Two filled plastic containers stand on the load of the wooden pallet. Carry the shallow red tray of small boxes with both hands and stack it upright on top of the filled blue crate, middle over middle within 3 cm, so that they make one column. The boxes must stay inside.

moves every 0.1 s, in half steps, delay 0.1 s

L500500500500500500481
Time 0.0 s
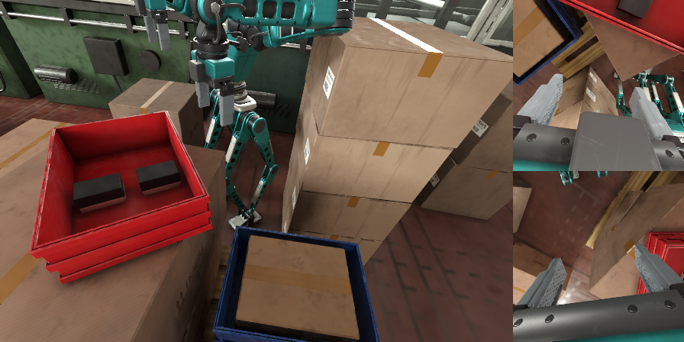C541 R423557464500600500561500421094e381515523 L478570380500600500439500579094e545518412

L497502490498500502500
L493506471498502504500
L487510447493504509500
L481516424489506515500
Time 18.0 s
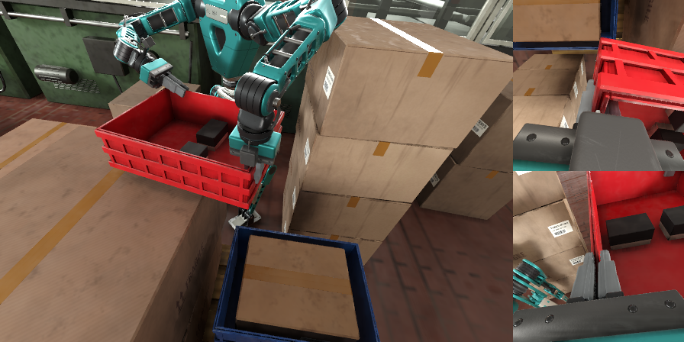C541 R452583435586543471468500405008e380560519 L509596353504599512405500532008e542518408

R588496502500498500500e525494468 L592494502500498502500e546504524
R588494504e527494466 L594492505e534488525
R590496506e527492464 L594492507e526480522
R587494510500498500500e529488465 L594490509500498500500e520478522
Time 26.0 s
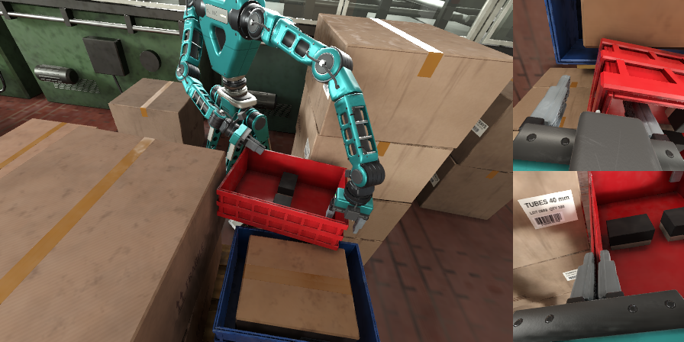C541 R516641440586541469471490405008e430598516 L575647358501600501404500529075e552548412

L498482504502500500500
L500464504
L499440506
L497424512
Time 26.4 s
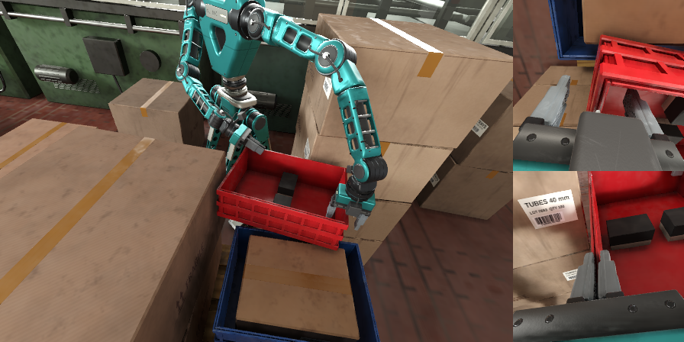C541 R516641440586541469471490405008e430598516 L575640359501600502404500529075e554539413

R498496500500502504500 L481422530498502502500
L461436551496508502500e519392536
R498498500 L444460567490524501500e524406548
L431484574484540503500
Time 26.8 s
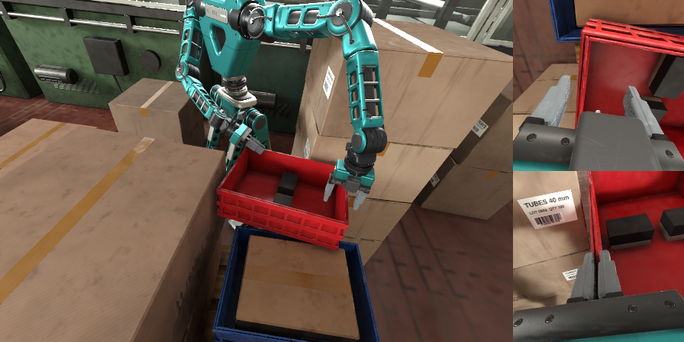C541 R516641440585542469471490405008e430597516 L567626369500600496407502538075e558517420

L427494576480550502500
L431494570480554500500
L436494566480556498500
L438494563482556494500
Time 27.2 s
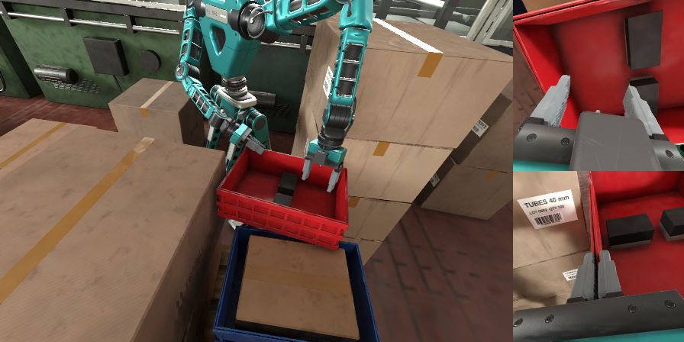C541 R516641440585542469470489405008e430598516 L552625384497598481430511570075e557504425

L438494561487556493500e419458460
L440496563491554491500e408472453
L444496565495554488500e404484453
L445498569499556486500
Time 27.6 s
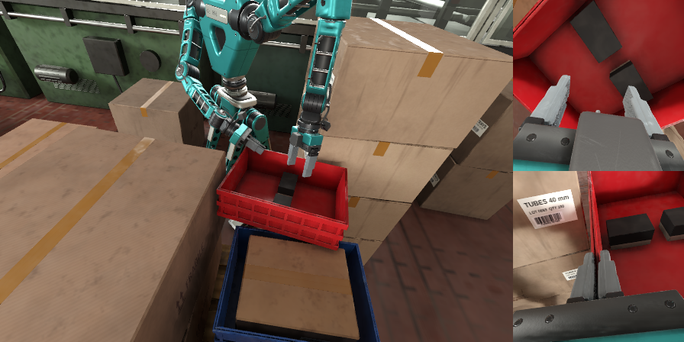C541 R516641440585542469470489405008e430597516 L539623398495597476466521592075e536497416

L449504576503558486500
L456514584507556487500
L469526594511554487500
L483534599513550489500
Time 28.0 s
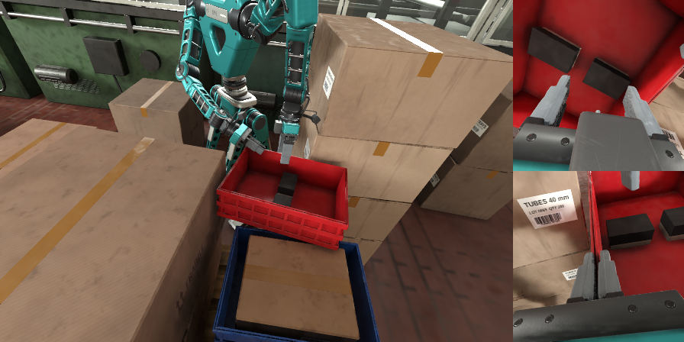C541 R516641440585542469470490405008e430597516 L530627416496598482510518598075e517503406

L498540592511536493500e493576467
L509540579509522495500e538570479
L511532559e559552491
L508522541e556536499
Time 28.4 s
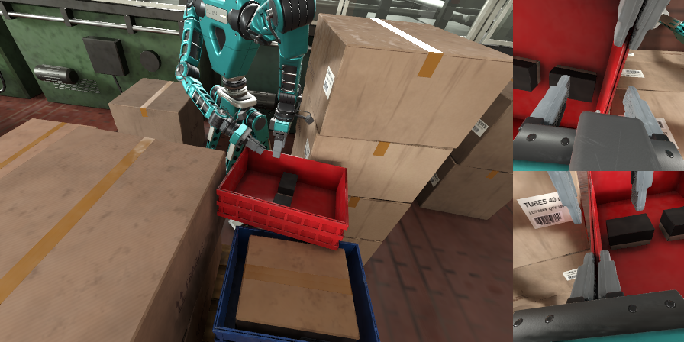C541 R516641440585542469470489405008e430597516 L530635434498599489529511595075e522518401

L504512520502502500500e532518503
hold
hold
hold
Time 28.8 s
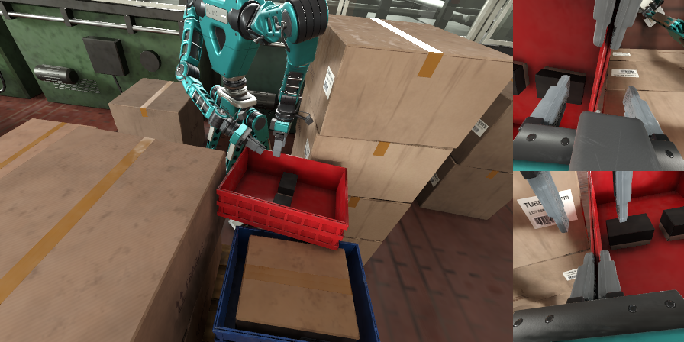C541 R516641440585542469470489405008e430597516 L531636436497599490530510595075e526520402

hold
hold
L498500500
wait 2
L500500502
hold
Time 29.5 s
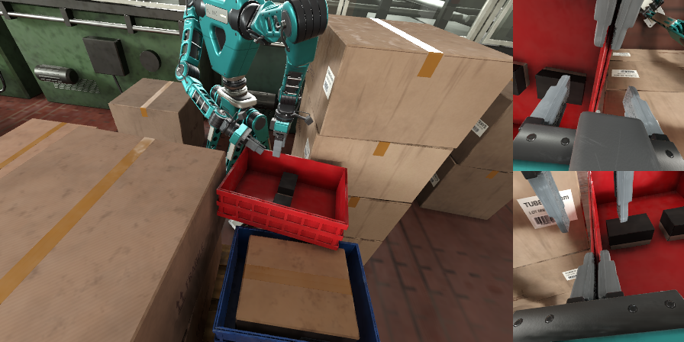C541 R516641440585542469470489405008e430597516 L531636436497599490530510595075e526520401

L500504500500500500460
L500520498500500498460e522514502
L500540498500500498460e548530506
L498558496500500498460e567548514
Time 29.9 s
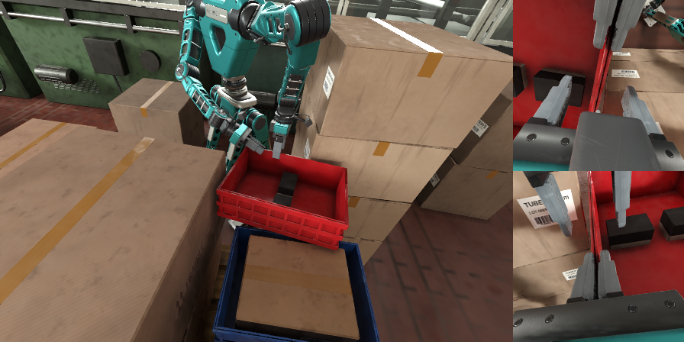C541 R516641440585542469470489405008e430597516 L531641436498600490530510595062e531524402

L498564496500500498460e553556511
L498552498502500500460e524548504
L500532498502500502460e506530501
L500514498500500502465
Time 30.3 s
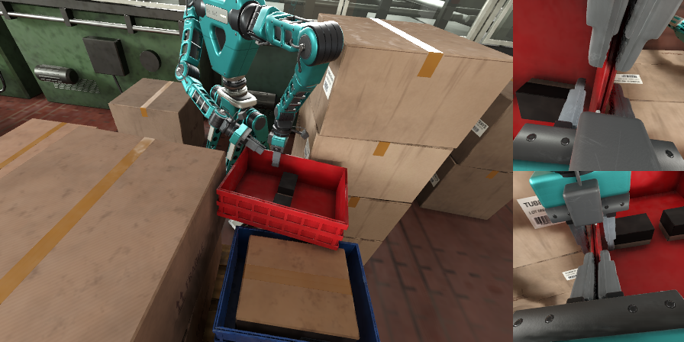C541 R516641440585542469470489405008e430597516 L530652435498600491530509595026e539534404

L500504500
hold
hold
hold
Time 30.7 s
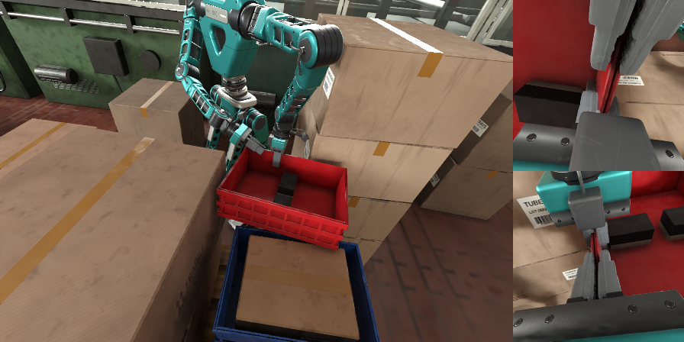C541 R516641440585542469470489405008e430597516 L530653434498600491530509595008e539534404

R498500498500500500539
hold
hold
L502498502
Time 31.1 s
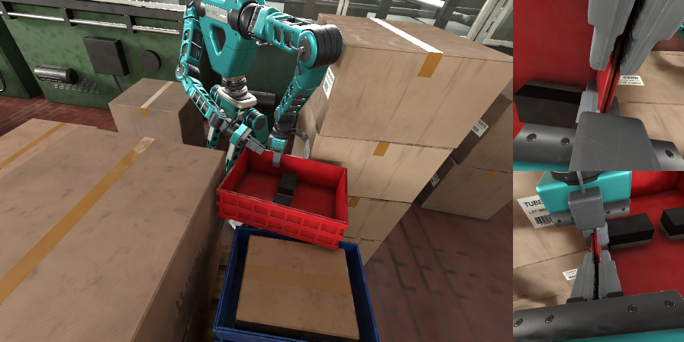C541 R516640440585541469470489405018e430597516 L531653435499600491530509595008e539535404

hold
hold
hold
hold
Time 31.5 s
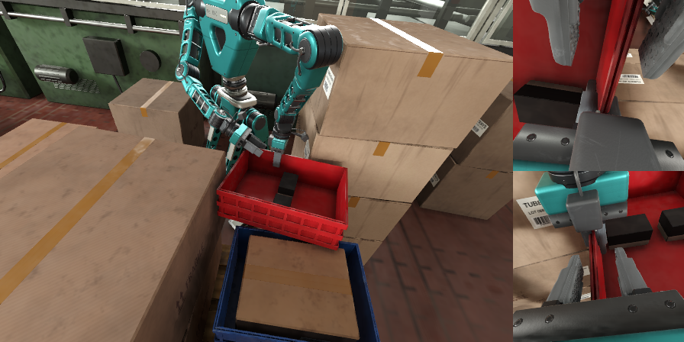C541 R516641440585542469470489405047e430597516 L531653435499600491531509595008e539535404

R498494502
R494484503
R488472505
R483458506
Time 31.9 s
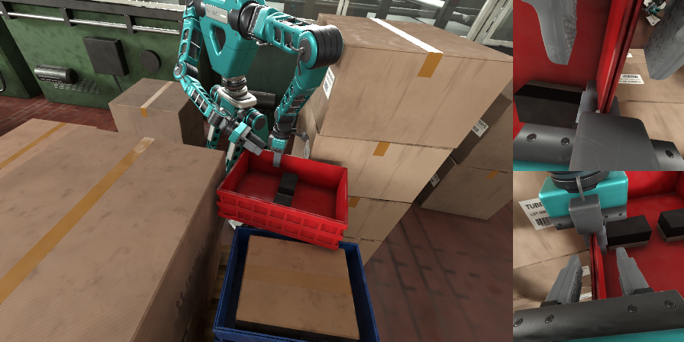C541 R515637441585542469470489405047e426596516 L531653435499600491530509595008e539535404

R473448510 L496496496500498502500
R463442515 L495496486
R454448518 L495496469
R454458518 L496494455500496502500
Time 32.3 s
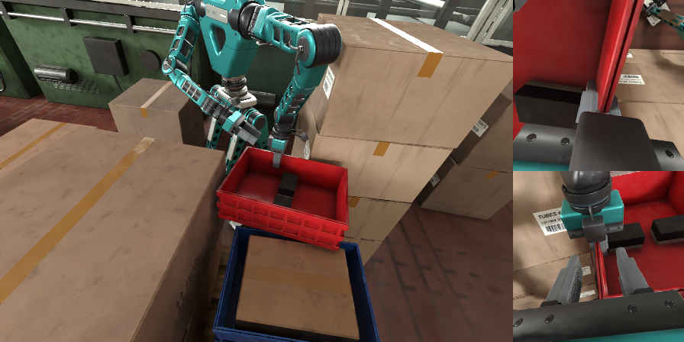C541 R507626444585542468470489405047e413592516 L530653432499600491529509595008e537533403

R463470515 L495490445502496500500
R473478510 L496486439504496498500
R484486505 L494486435504496496500
L494486435506494497500
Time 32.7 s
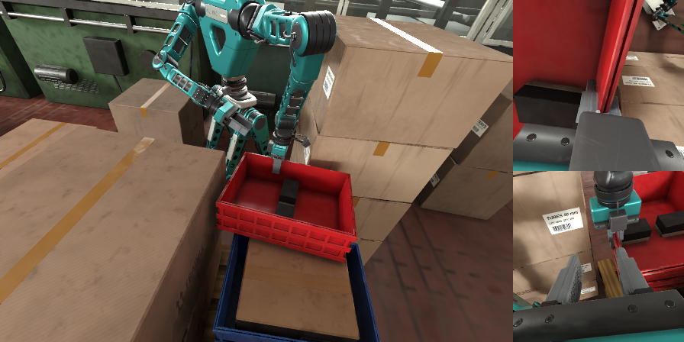C541 R500620446585542469470489405047e405590519 L529651419498600492525508596008e531526402

R498500500 L494484433506494497500e456466494
L494486433508494497500e456470494
L494488433508494497500e468476497
L494488433506494497500
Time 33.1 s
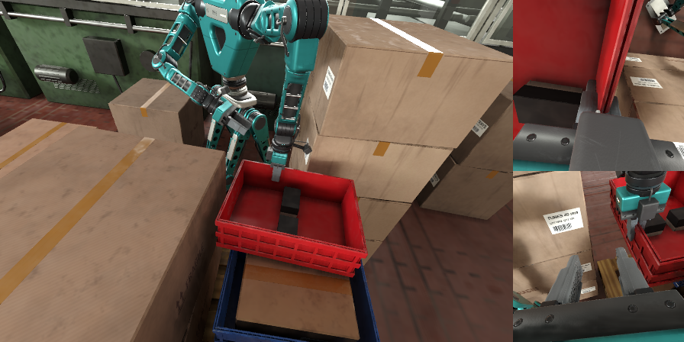C541 R500620446585542469470489405047e405590519 L527648406498600496520504598008e526520401

L494490431506494497500
L494494431506494497500
L494496431504496498500e516504503
L496498431502496500500
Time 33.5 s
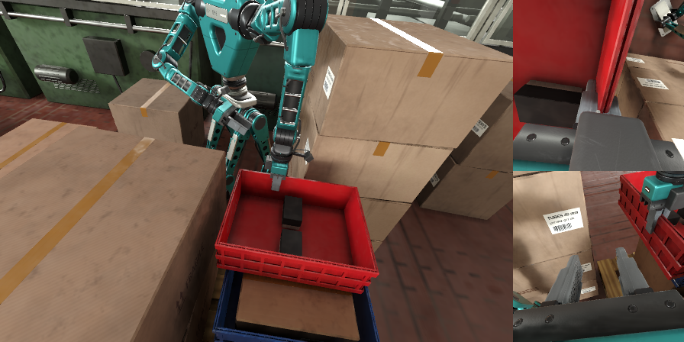C541 R500620446585542469470489405047e405590519 L526646392500600500514500599008e527519402

L498500430
L498502432500498500500e536526505
L500502432e541530508
L502502432e541538508
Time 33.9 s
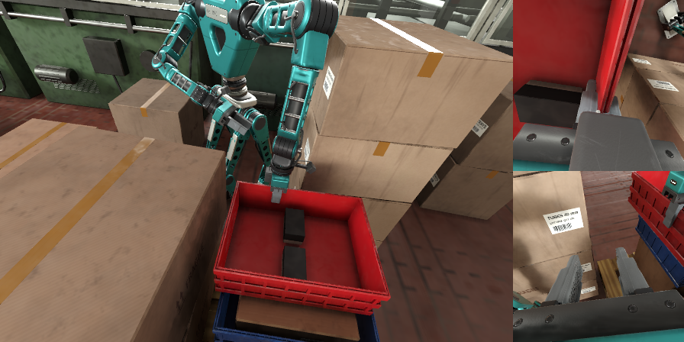C541 R500620446585542469470489405047e405590519 L526646377500600500512500599008e534523403

L502504432e535542507
L502504434
L503504442
L502496458
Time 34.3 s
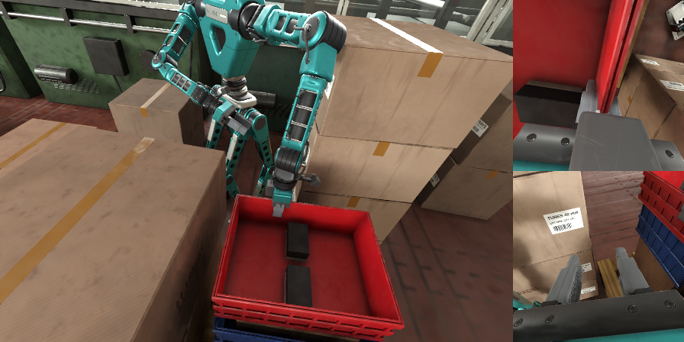C541 R500620446585542469470489405047e405590519 L526646364500600500511500599008e540531404

L500496474
L498496482
L499496490
hold
